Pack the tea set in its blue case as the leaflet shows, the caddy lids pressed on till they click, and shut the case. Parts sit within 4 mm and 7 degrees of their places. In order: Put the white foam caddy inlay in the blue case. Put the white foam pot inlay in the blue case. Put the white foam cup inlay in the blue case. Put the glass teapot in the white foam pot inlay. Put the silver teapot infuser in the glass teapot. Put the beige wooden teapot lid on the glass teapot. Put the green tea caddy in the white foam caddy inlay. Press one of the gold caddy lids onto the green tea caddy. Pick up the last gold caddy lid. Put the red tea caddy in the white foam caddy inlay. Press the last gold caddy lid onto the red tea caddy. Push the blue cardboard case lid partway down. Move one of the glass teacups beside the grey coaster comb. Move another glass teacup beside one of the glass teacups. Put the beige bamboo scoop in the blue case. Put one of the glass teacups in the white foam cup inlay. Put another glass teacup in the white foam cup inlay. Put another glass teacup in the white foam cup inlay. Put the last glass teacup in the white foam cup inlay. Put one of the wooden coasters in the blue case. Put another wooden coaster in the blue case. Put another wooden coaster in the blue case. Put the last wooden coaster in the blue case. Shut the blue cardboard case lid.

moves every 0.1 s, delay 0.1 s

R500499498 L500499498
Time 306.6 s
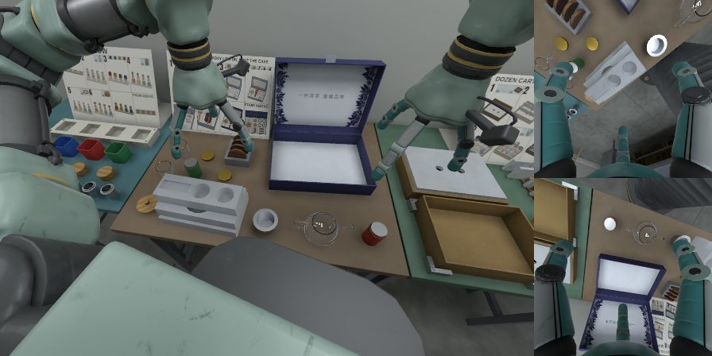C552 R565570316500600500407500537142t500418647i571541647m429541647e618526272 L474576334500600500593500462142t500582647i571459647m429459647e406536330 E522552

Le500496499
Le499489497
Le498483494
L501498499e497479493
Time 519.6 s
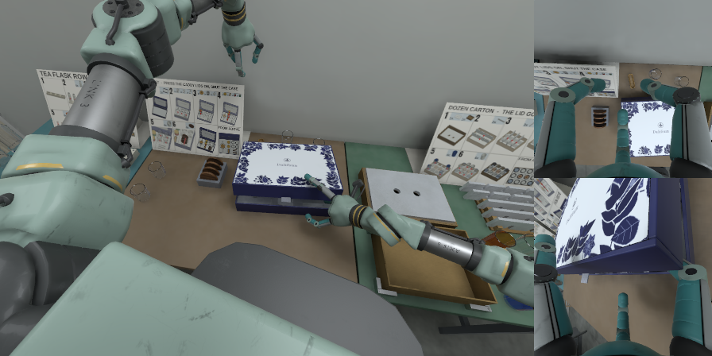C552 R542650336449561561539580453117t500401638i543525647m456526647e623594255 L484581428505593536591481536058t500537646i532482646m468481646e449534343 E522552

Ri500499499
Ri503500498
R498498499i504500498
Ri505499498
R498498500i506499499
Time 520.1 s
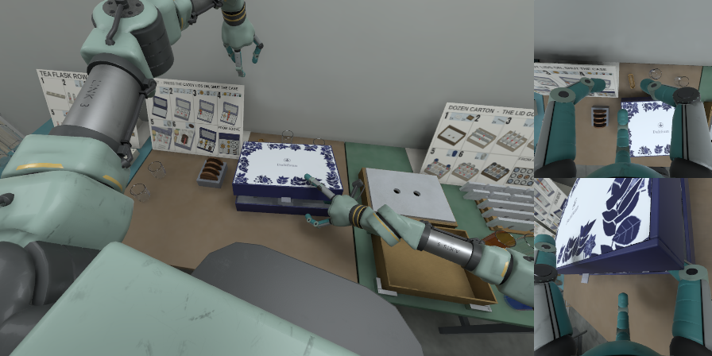C552 R542650336449561561539580453117t500401638i543525646m456526647e623594255 L484581428505593536591481536058t500537646i532482646m468481646e449534343 E522552

hold
Ri502500501
Ri497500502
Ri495501502
R499499499i494502502 L499498497
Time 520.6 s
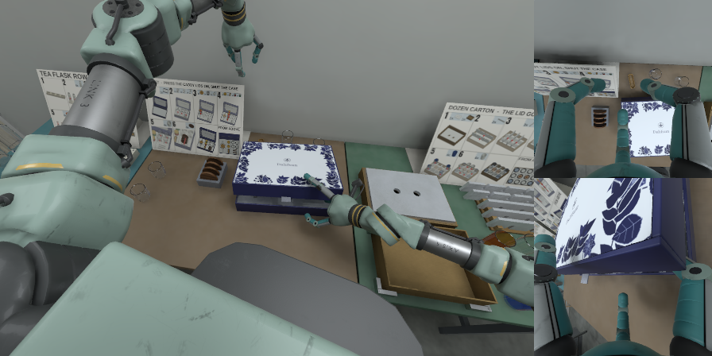C552 R542650336449561561539580453120t500401638i547526646m456526647e622594256 L483581428505593536591481536058t500537646i532482646m468481646e449534343 E522552

R497499499500499500500i493500501 L496498497 B500500498
R495499500i494498500 L492498497501499500500 B500500496
R493499501500498500500i498495499 L489499496 B500500493
R492498502500498500500i504495498 L485499496500498500500 B500500491
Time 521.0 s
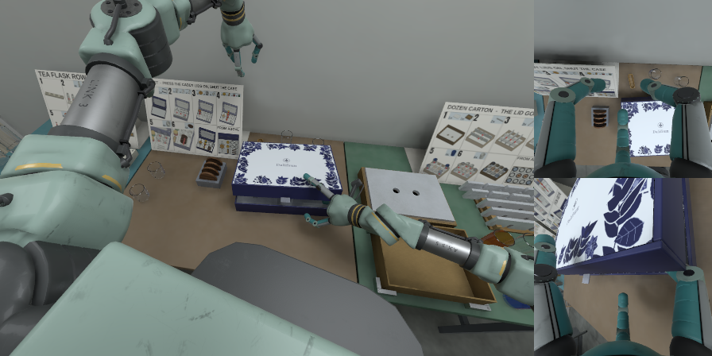C552 R541650337449561561539580453116t500401638i540527648m456526647e622594256 L482581428505593537591481536058t500537646i532482646m468481646e448534343 E522552

R490498503501497500500i507496498 L482499496500497500500 B500500489
R489498504501497500500i507497498 L479498496500497500500 B499500488
R487499504500496500500i508500499 L476498495500497500500 B499499486
R485499504500496500500i506502500 L473498494500496500500 B500499485
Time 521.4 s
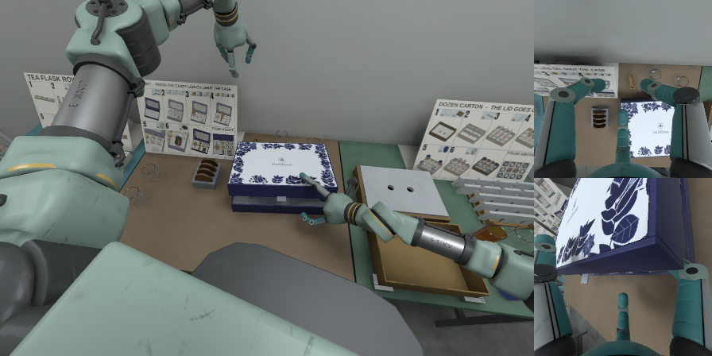C552 R538650338447560560540580455117t500401638i544522646m456526647e620594258 L477581428504593537590481539058t500537646i532482646m468481646e443534342 E522552

R484499504500496500500i502504501 L472498493500496500500 B500500484
R483499505500496500500i495505502 L471499494500496501500 B499500483
R482498505500495499500i493504502 L469499494500495500500 B499500483
R482498504500495499500i492503501 L468498492500495500500 B500500483
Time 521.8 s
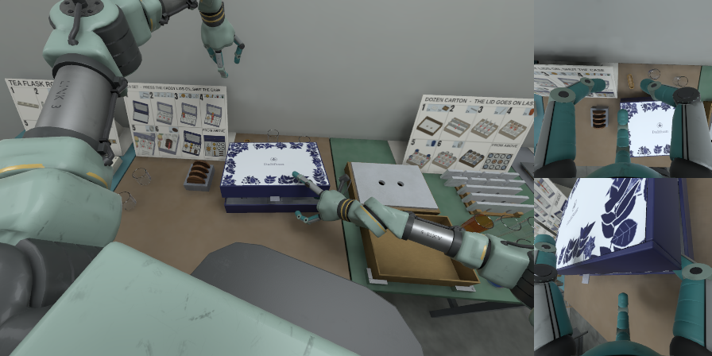C552 R533650340444560557542580457120t500401638i548527646m456526647e617593263 L468581426502593537589481542058t500537646i532482646m468481646e435533341 E522552

R482498503500495500500i493498501 L469498492500496500500 B500500483
R482499503500496500500i495493500e488493518 L471499492500496500500 B499499483
R483498503500496500500i498491499 L473499492500496500500 B499499484
R485498502501496500500i503494499 L475498492500496500500 B500500485
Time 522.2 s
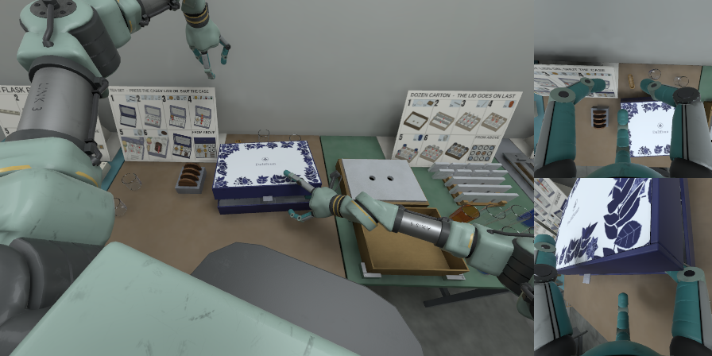C552 R527650341441560554544580459116t500401638i539528648m456526647e614592268 L457581425500593537586481547058t500537646i532482646m468481646e427533338 E522552

R486498502500496500500i507496498 L477498492500497500500 B500500487
R488499502500497500500i508498499 L479499494500497500500 B500500489
R490499503500497500500i508500499 L483499495500497500500 B500500490
R501499500500500500500i507504500 L502499499500500500500 B500500500
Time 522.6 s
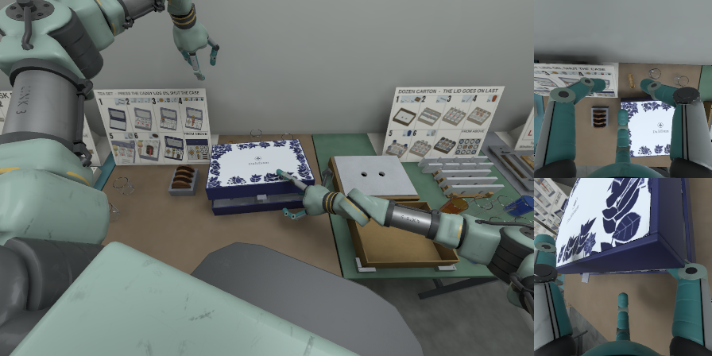C552 R522650343439560552546580461117t500401638i544522646m456526647e611590273 L449581423499593537584481551058t500537646i532482646m468481646e421534337 E522552

Ri503507501
Ri498507501
Ri493504502 L503498499
Ri491501501
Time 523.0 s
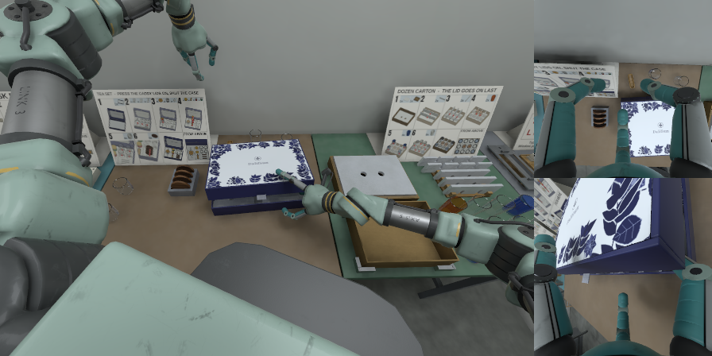C552 R522650343439560552546580461121t500401638i549529646m456526647e611590273 L449581423499593537584481551058t500537646i532482646m468481646e421534337 E522552

Ri491496500
Ri495491500
Ri498491499
Ri502493499
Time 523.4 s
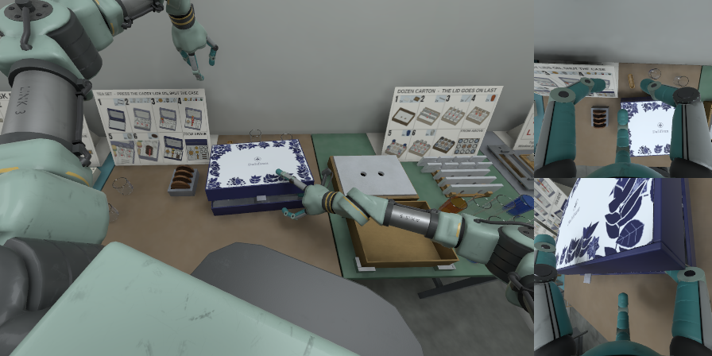C552 R522650343439560552546580461116t500401638i539528647m456526647e611590273 L449581423499593537584481551058t500537646i532482646m468481646e421534337 E522552

Ri506496498
Ri508498499
R501499499i509501500
Ri508505500
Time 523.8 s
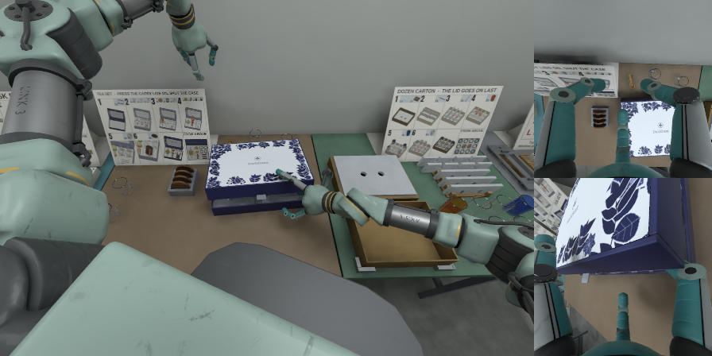C552 R522650343439560552546580461116t500401638i543521646m456526647e611591273 L449581423499593537584481551058t500537646i532482646m468481646e421534337 E522552

Ri504507500
Ri500508501
Ri495505502
Ri492502501
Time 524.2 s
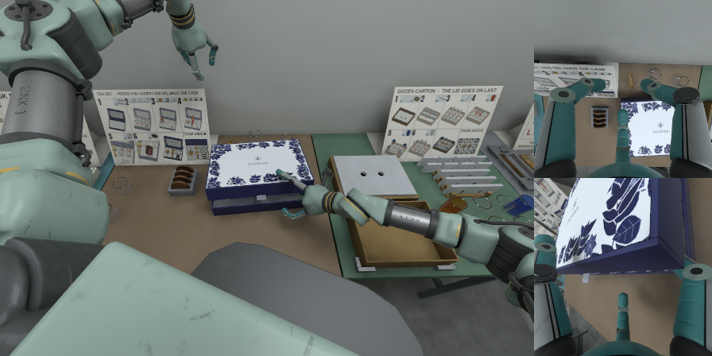C552 R522650343439560552546580461122t500401638i549529646m456526647e611590273 L449581423499593537584481551058t500537646i532482646m468481646e421534337 E522552

Ri492496500
Ri494491500
R502498498500501500500i496490500 L505498500 B500500502
R505498498i498491499 L508498500500501500500 B500500504
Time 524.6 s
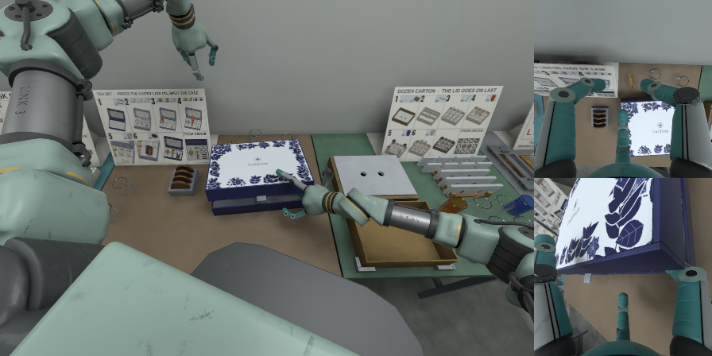C552 R522650343439560552546580461117t500401638i541528647m456526647e611590273 L449581423499593537584481551058t500537646i532482646m468481646e421534337 E522552

R506498497500502500500i502494499 L511498500 B501500506
R506498497i507497499 L512498500500502500500 B500500507
R505498498i509500500 L510499500 B500500499
Ri508504500
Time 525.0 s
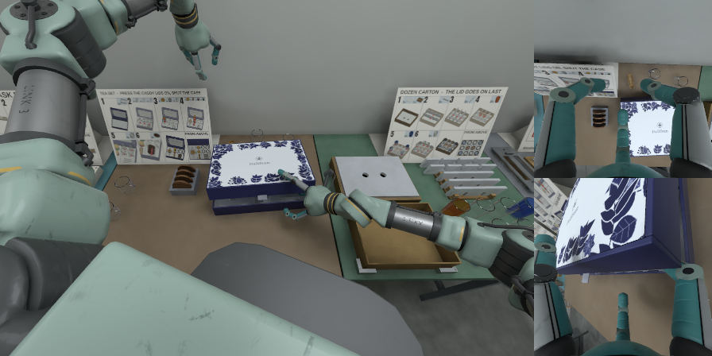C552 R523650342440560553545580460114t500401638i541520646m456526647e612591271 L452581424499593537585481550058t500537646i532482646m468481646e422533338 E522552

Ri506508500
Ri504510500 B500500502
R501499499i500508500
Ri495503501
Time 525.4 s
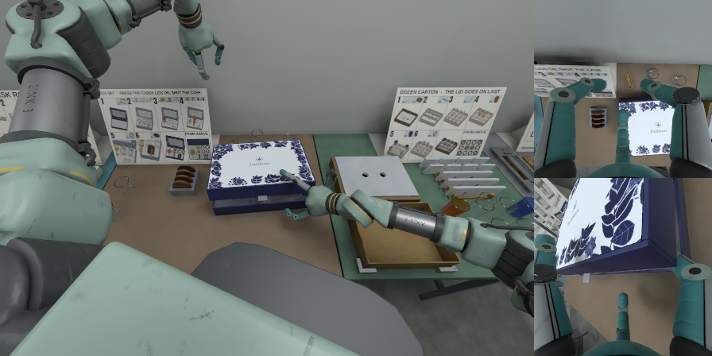C552 R525650342440560553545580460121t500401638i549528646m456526647e613591271 L454581424500593537585481549058t500537646i532482646m468481646e424533338 E522552

Ri491497500
Ri492495500
Ri495495500
R499499499t500501500
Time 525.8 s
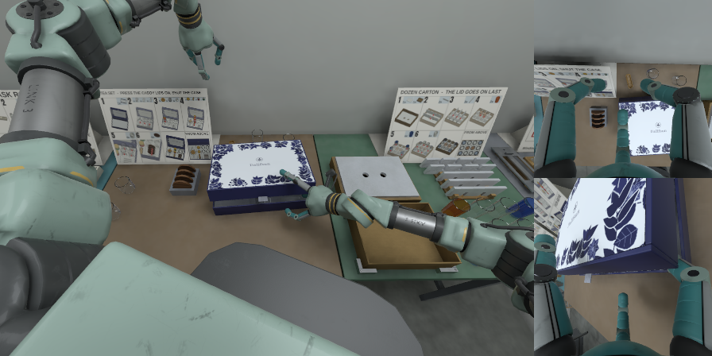C552 R525650342440560553545580460118t500401638i542530646m456526647e613591271 L454581424500593537585481549058t500537646i532482646m468481646e424533338 E522552

R497499500
R494499501
R492499502t500500501
R491500503t500501501
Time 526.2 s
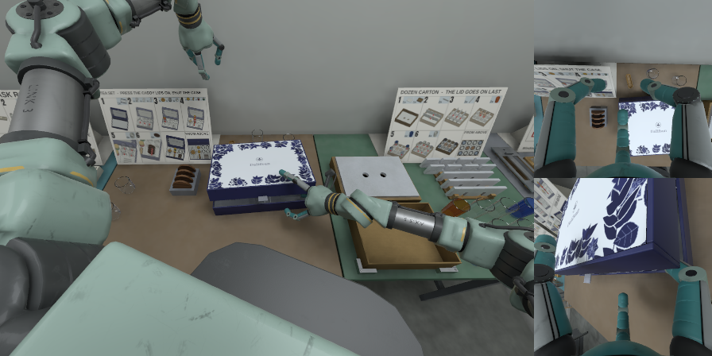C552 R524650343440560553545580459116t500402638i540529647m456526647e612591271 L454581424500593537585481549058t500537646i532482646m468481646e424533338 E522552

R491500503t500499500
R492500502t500499499
R494499501t500499499
R495499500
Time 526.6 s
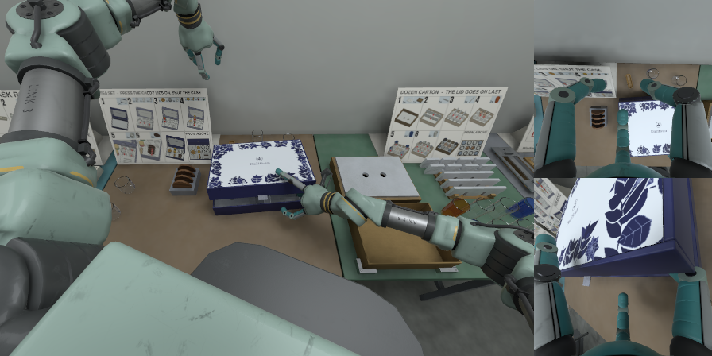C552 R521650344441560553545580459117t500401639i540528647m456526647e610593273 L454581424500593537585481549058t500537646i532482646m468481646e424533338 E522552

hold
hold
hold
hold
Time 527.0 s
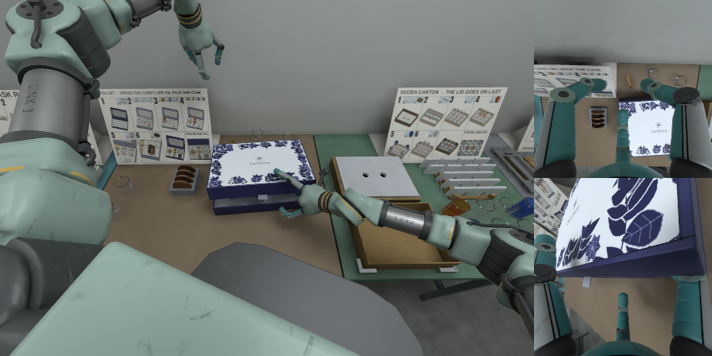C552 R520650344440560553545580459116t500401638i540528647m456526647e609593273 L454581424500593537585481549058t500537646i532482646m468481646e424533338 E522552

R500498501 L500498500 B499500499
R500498503 L500498503 B496499499
R500498507 L500498507 B493497500
R500498509 L500497508 B491496501
R500497510 L501496508 B489496500
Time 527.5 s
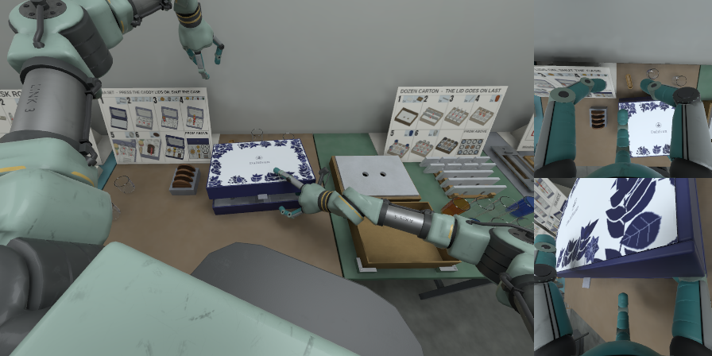C552 R520651344440560553545580459116t500401638i540528647m456526647e609593272 L454582425500593537585481549058t500537646i532482646m468481646e425533337 E522552

R500498510 L501497509 B489496500
R500498509 L500499508 B492496500
R500499507 L500499506 B495498500
R501500505
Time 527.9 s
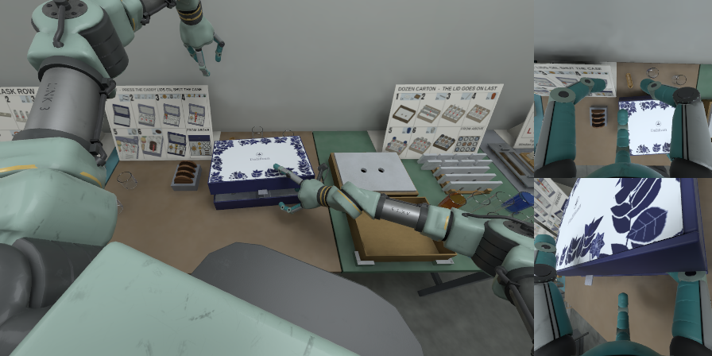C552 R520650349440560553545580460116t500401638i540528647m456526647e607591276 L453581429500593537585481549058t500537646i532482646m468481646e432534340 E522552

hold
L500499499
hold
hold
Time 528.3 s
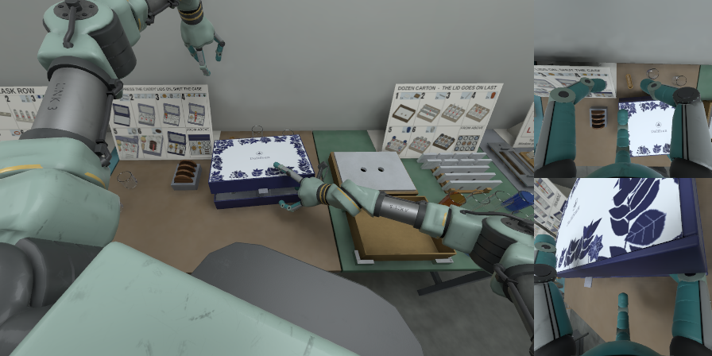C552 R520651350441560553545580459116t500401638i540528647m456526647e606590277 L453582430500593537585481549058t500537646i532482646m468481646e434534340 E522552

hold
hold
hold
hold
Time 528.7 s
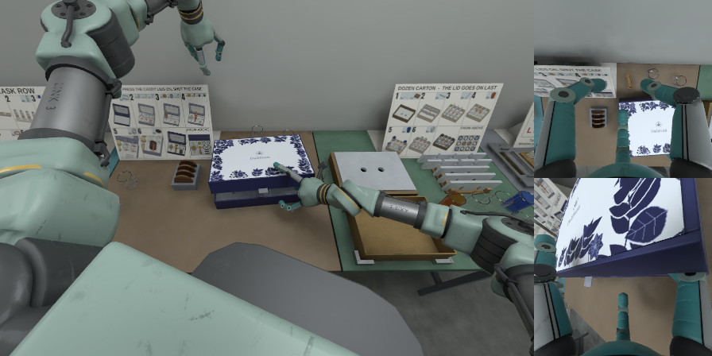C552 R520650350440560553545580460116t500401638i540528647m456526647e606590277 L453581430500593537585481549058t500537646i532482646m468481646e433534341 E522552

hold
hold
hold
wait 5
L499498497
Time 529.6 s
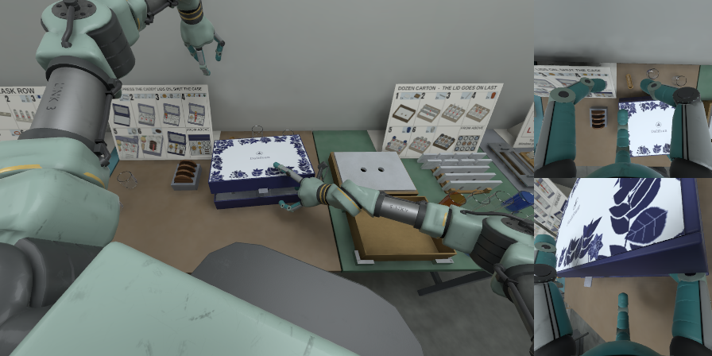C552 R520650350440560553545580459116t500401638i540528647m456526647e606590277 L453581430500593537585481549058t500537646i532482646m468481646e433534340 E522552

R498498499 L497498496 B500500498
R496498499500499500500 L494498495500499500500 B500500496
R494499499 L492498495 B500500494
R493499499500498500500 L489498494500498500500 B500500493
R491499499500498500500 L486498493500498500500 B500500491
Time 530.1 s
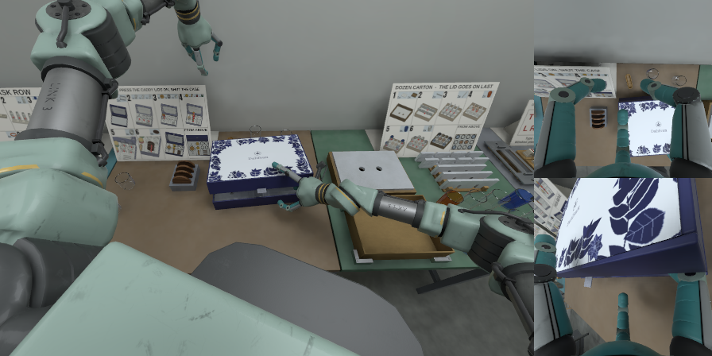C552 R519650350440560553545580460116t500401638i540528647m456526647e605590278 L451581430499593537585481550058t500537646i532482646m468481646e431534340 E522552

R489498500500497500500 L483498492500497500500 B500500490
R488498500500497500500 L479498492500497500500 B500500488
R486498500501496500500 L477498491500497500500 B500500486
R484498500501496500500 L474498490500496500500 B500500485
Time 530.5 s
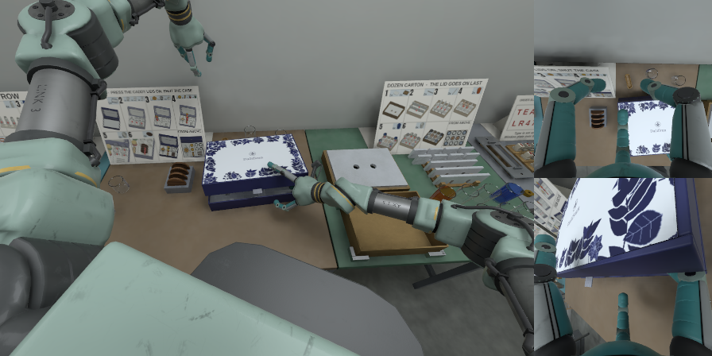C552 R515651351438560550546580461116t500401638i540528647m456526647e603589280 L445581428498593537583481552058t500537646i532482646m468481646e426534338 E522552

R483498500500496500500 L473498489500496500500 B500500484
R481498500500495500500 L470499488500495500500 B500500483
R480498500500495499500 L468499487500495500500 B500500481
R478498500500495499500 L466499485500495500500 B500500480
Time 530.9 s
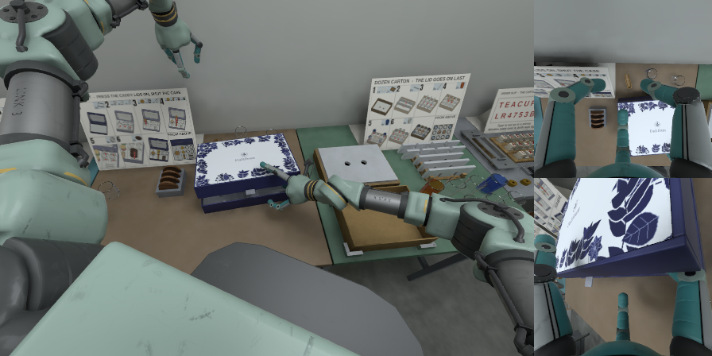C552 R509651351436560547548580463116t500401638i540528647m456526647e599588284 L435581425497593537580481556058t500537646i532482646m468481646e418534335 E522552

R477498499500495500500 L465498484500495501500 B500500479
R476499499500494500500e477485519 L464498483500495501500 B500500479
R475498498500494500500 L463498482500494500500 B500500478
R474498498500494500500 L461498482500494500500 B500500477
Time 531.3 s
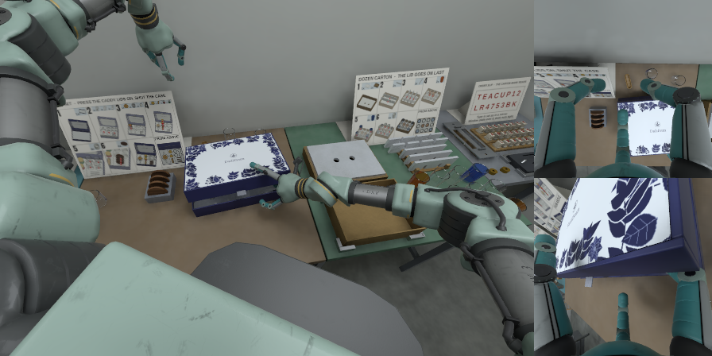C552 R501651352433560543550580466116t500401638i540528647m456526647e593585289 L423581421494593536577481561058t500537646i532482646m468481646e409534331 E522552

R473498497500494500500 L460498481500494500500 B500500476
R473498497501493500500e468477520 L460498479500494500500 B500500476
R473498496501493500500 L460498478500494500500 B500500476
R472498495500493500500 L460498477500494500500 B500500475
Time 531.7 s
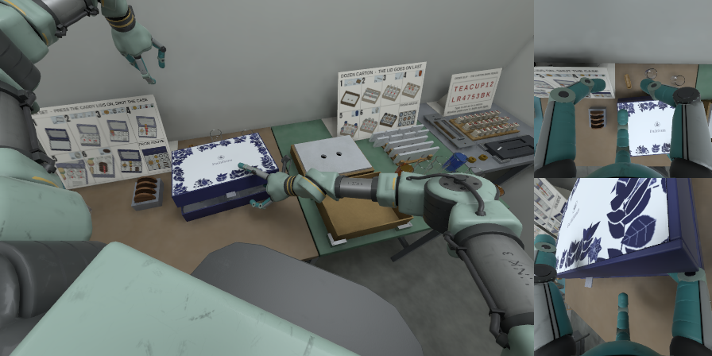C552 R492651352430560539552580470116t500401638i539528647m456526647e585581294 L410581415491593536572481566058t500537646i532482646m468481646e400535325 E522552

R472498494500493499500 L460498477500494500500 B500500475
R472498494500494499500 L460499476500493500500 B500500475
R473498493501494499500 L460499475500493500500 B500500476
R473498492500494500500 L462498475500493500500 B500500476
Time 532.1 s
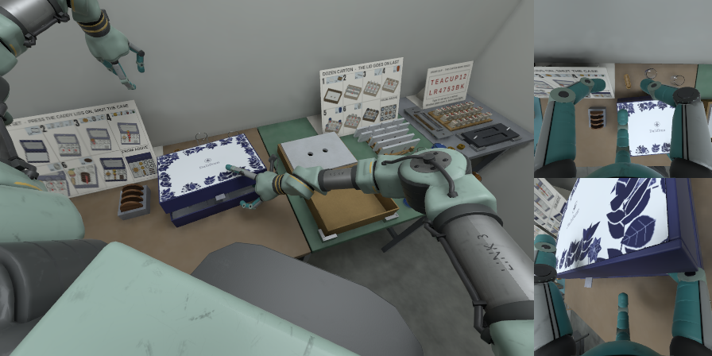C552 R483651351428560534554580474116t500401638i539528647m456526647e573573300 L396581408489593535567481572058t500537646i532482646m468481646e391537317 E522552

R474498492500493500500 L463498474500494500500 B500500476
R474498492500493500500 L464498474500494500500 B500500476
R475498491500493500500 L465498474500494501500 B500500477
R476498491501494500500 L467498474500494501500 B500500478
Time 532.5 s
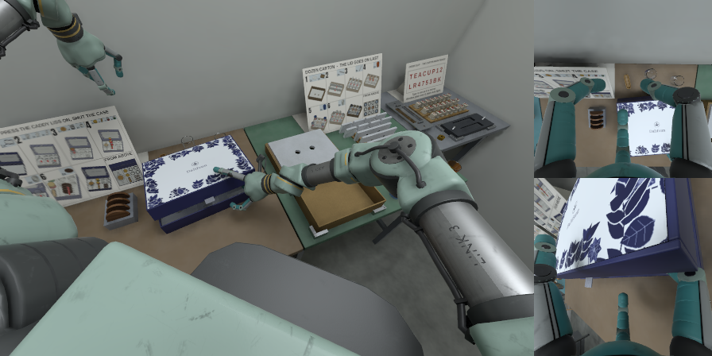C552 R474651350425560528556580478116t500401638i539528647m456526647e560566303 L383581400487593535562480576058t500537646i532482646m468481646e383539310 E522552

R477498491500494500500 L469498475500495500500 B500500479
R478498491500495500500 L471498475500495500500 B500500480
R479498492500495499500e478502499 L472498476500495500500 B500500481
R481498492501495499500e486508498 L474498477500495500500 B500500482
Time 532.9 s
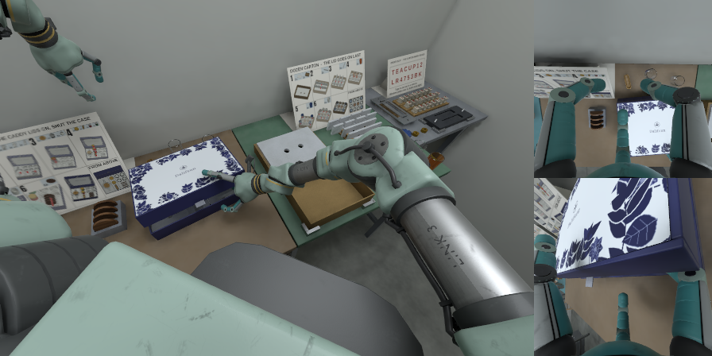C552 R466651347423560523557580481116t500401638i540528647m456526647e550564303 L372581392484593534557480580058t500537646i532482646m468481646e378543303 E522552

R482498492501495500500e491512498 L476498478500495500500 B500500484
R484498492500496500500e492512497 L478497479500496500500 B500500485
R485499492500496500500e492513497 L480498480500497500500 B500500486
R486498494500497500500e493511497 L482499482499497500500 B500500487
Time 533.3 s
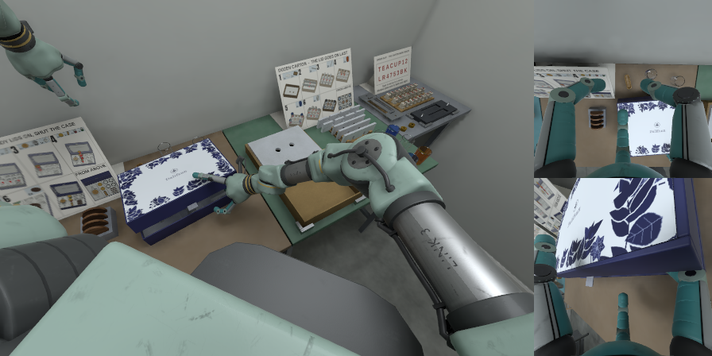C552 R460651345422560519558580484116t500401638i540528647m456526647e548567303 L364581385483593533553480583058t500537646i532482646m468481646e374546298 E522552

R488498494500497500500e493511497 L485499484499497501500 B500500489
R490499495501497500500 L487499485500497500500 B500500491
R492498495e494508498 L490497487 B500500492
R494499495501498500500 L492498489500498500500 B500500493
